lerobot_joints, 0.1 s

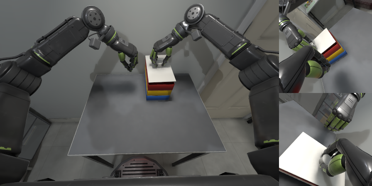R joints 90 32 -73 68 114 -83 -52, 550 -115 173, -1 1 -100, 1 100 1, 18, tips 14 30 124, 21 63 126, 4 63 126, -12 55 122, -28 57 109. L joints 87 28 -67 84 103 -78 -35, 505 34 182, 7 0 -100, 0 100 0, 0, tips 14 -45 123, 21 -51 126, 4 -50 125, -12 -51 122, -28 -53 109. Torso joints 310. Base. Camera 100 -2 491, 63 -2 -77, -3 -100 0
{"right_j1.pos": 89.8, "right_j2.pos": 31.6, "right_j3.pos": -72.8, "right_j4.pos": 67.8, "right_j5.pos": 113.5, "right_j6.pos": -82.7, "right_j7.pos": -51.7, "right_grip.pos": 18, "right_thumb_x.pos": 14.2, "right_thumb_y.pos": 30.3, "right_thumb_z.pos": 124.0, "right_index_x.pos": 20.5, "right_index_y.pos": 62.6, "right_index_z.pos": 126.1, "right_middle_x.pos": 3.6, "right_middle_y.pos": 63.1, "right_middle_z.pos": 125.6, "right_ring_x.pos": -12.4, "right_ring_y.pos": 55.4, "right_ring_z.pos": 121.7, "right_little_x.pos": -27.6, "right_little_y.pos": 57.2, "right_little_z.pos": 109.1, "left_j1.pos": 86.9, "left_j2.pos": 28.0, "left_j3.pos": -67.4, "left_j4.pos": 84.2, "left_j5.pos": 102.8, "left_j6.pos": -78.0, "left_j7.pos": -35.0, "left_grip.pos": 0, "left_thumb_x.pos": 14.0, "left_thumb_y.pos": -44.6, "left_thumb_z.pos": 123.2, "left_index_x.pos": 21.4, "left_index_y.pos": -51.3, "left_index_z.pos": 125.7, "left_middle_x.pos": 3.7, "left_middle_y.pos": -50.1, "left_middle_z.pos": 124.8, "left_ring_x.pos": -12.2, "left_ring_y.pos": -50.7, "left_ring_z.pos": 121.6, "left_little_x.pos": -27.8, "left_little_y.pos": -52.9, "left_little_z.pos": 109.4, "t1.pos": 309.8, "forward.pos": 0.0, "left.pos": 0.0, "turn_left.pos": 0.0}

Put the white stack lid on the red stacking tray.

{"right_j1.pos": 89.4, "right_j2.pos": 32.3, "right_j3.pos": -72.5, "right_j4.pos": 68.5, "right_j5.pos": 113.7, "right_j6.pos": -82.1, "right_j7.pos": -51.0, "right_grip.pos": 2, "right_thumb_x.pos": 16.1, "right_thumb_y.pos": 55.6, "right_thumb_z.pos": 114.9, "right_index_x.pos": 19.8, "right_index_y.pos": 43.9, "right_index_z.pos": 119.2, "right_middle_x.pos": 4.4, "right_middle_y.pos": 52.5, "right_middle_z.pos": 121.3, "right_ring_x.pos": -12.5, "right_ring_y.pos": 56.2, "right_ring_z.pos": 121.7, "right_little_x.pos": -27.5, "right_little_y.pos": 56.7, "right_little_z.pos": 109.1, "left_j1.pos": 86.9, "left_j2.pos": 28.0, "left_j3.pos": -67.4, "left_j4.pos": 84.2, "left_j5.pos": 102.8, "left_j6.pos": -78.0, "left_j7.pos": -35.0, "left_grip.pos": 1, "left_thumb_x.pos": 16.8, "left_thumb_y.pos": -57.9, "left_thumb_z.pos": 117.0, "left_index_x.pos": 20.2, "left_index_y.pos": -41.4, "left_index_z.pos": 121.6, "left_middle_x.pos": 4.0, "left_middle_y.pos": -47.1, "left_middle_z.pos": 123.4, "left_ring_x.pos": -12.2, "left_ring_y.pos": -50.8, "left_ring_z.pos": 121.6, "left_little_x.pos": -27.9, "left_little_y.pos": -53.1, "left_little_z.pos": 109.4, "t1.pos": 309.9, "forward.pos": 0.0, "left.pos": 0.0, "turn_left.pos": 0.0}
